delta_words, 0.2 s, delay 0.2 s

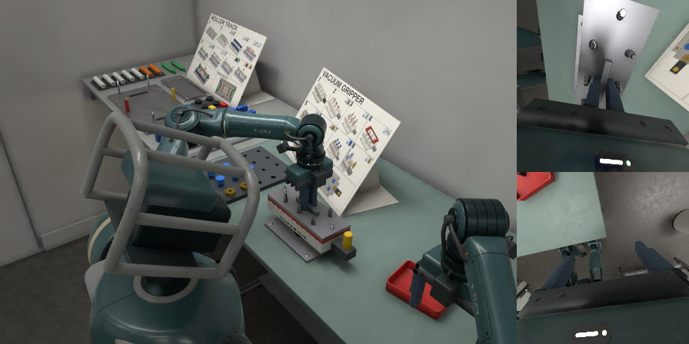R 296 621 513, 0 100 0, 57 0 -82, 110. L 120 722 969, 0 100 0, 82 0 57, 12. Base. Camera 821, 0 54 84, 100 1 0

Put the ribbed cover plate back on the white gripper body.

R right 0 L up 1 away 3 tipaway 0 close 11 B500500500
